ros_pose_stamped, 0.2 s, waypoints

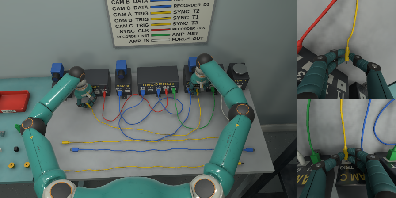R 675 -306 829, 8 0 -100, -1 100 0, 6, tips 0 -13 145, 12 10 146, -12 10 146. L 638 258 797, 0 0 -100, -64 77 0, 7, tips 0 14 146, 12 -11 147, -12 -11 147. Base. Camera -140 -69 1913, 58 1 -81, -2 -100 -3
right_pose: {position: {x: 0.6748, y: -0.3057, z: 0.8291}, orientation: {x: -0.004, y: 0.999, z: 0.002, w: 0.041}}
right_gripper: {position: 0.0056}
right_thumb: {thumb_x: 0.0000, thumb_y: -0.0129, thumb_z: 0.1449}
right_index: {index_x: 0.0115, index_y: 0.0098, index_z: 0.1462}
right_middle: {middle_x: -0.0115, middle_y: 0.0098, middle_z: 0.1461}
left_pose: {position: {x: 0.6379, y: 0.2580, z: 0.7971}, orientation: {x: -0.340, y: 0.940, z: 0.001, w: 0.000}}
left_gripper: {position: 0.0074}
left_thumb: {thumb_x: 0.0000, thumb_y: 0.0137, thumb_z: 0.1458}
left_index: {index_x: 0.0115, index_y: -0.0108, index_z: 0.1469}
left_middle: {middle_x: -0.0115, middle_y: -0.0109, middle_z: 0.1468}
base: {forward: 0.0000, left: 0.0000, turn_left: 0.000}

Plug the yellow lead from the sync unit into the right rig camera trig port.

right_pose: {position: {x: 0.6749, y: -0.3055, z: 0.8288}, orientation: {x: -0.004, y: 0.999, z: 0.002, w: 0.041}}
right_gripper: {position: 0.0000}
right_thumb: {thumb_x: 0.0000, thumb_y: -0.0041, thumb_z: 0.1415}
right_index: {index_x: 0.0115, index_y: 0.0022, index_z: 0.1433}
right_middle: {middle_x: -0.0115, middle_y: 0.0024, middle_z: 0.1432}
left_pose: {position: {x: 0.6379, y: 0.2580, z: 0.8011}, orientation: {x: -0.340, y: 0.941, z: 0.000, w: -0.001}}
left_gripper: {position: 0.0000}
left_thumb: {thumb_x: 0.0000, thumb_y: 0.0029, thumb_z: 0.1403}
left_index: {index_x: 0.0115, index_y: -0.0028, index_z: 0.1439}
left_middle: {middle_x: -0.0115, middle_y: -0.0026, middle_z: 0.1435}
base: {forward: 0.0002, left: -0.0003, turn_left: 0.000}
